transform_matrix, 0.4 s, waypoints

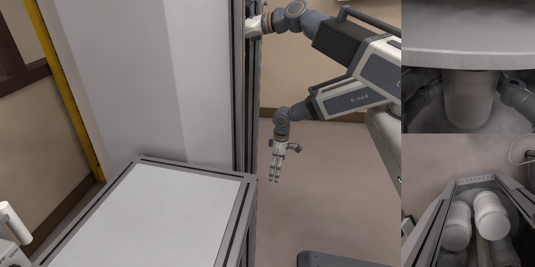R 413 -247 710, -1 0 -100, 21 98 0, 126, tips 0 -75 146, 12 74 147, -12 74 147. L 636 -244 1258, 96 -21 -20, -21 -98 0, 41, tips 0 31 145, 12 -27 147, -12 -28 147. Camera 436 631 1437, 28 -80 -53, -96 -28 -9
right matrix: -0.978 0.208 -0.006 0.413 0.208 0.978 0.003 -0.247 0.006 0.002 -1.000 0.710; gripper: 0.126; thumb: 0.000 -0.075 0.146; index: 0.012 0.074 0.147; middle: -0.012 0.074 0.147
left matrix: 0.198 -0.213 0.957 0.636 -0.041 -0.977 -0.209 -0.244 0.979 0.002 -0.202 1.258; gripper: 0.041; thumb: 0.000 0.031 0.145; index: 0.012 -0.027 0.147; middle: -0.012 -0.028 0.147

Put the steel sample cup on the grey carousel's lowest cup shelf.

right matrix: -0.978 0.208 -0.006 0.413 0.208 0.978 0.002 -0.246 0.006 0.001 -1.000 0.709
left matrix: 0.197 -0.212 0.957 0.641 -0.041 -0.977 -0.208 -0.246 0.980 0.002 -0.201 1.254; gripper: 0.027; thumb: 0.000 0.015 0.141; index: 0.012 -0.014 0.143; middle: -0.012 -0.014 0.143
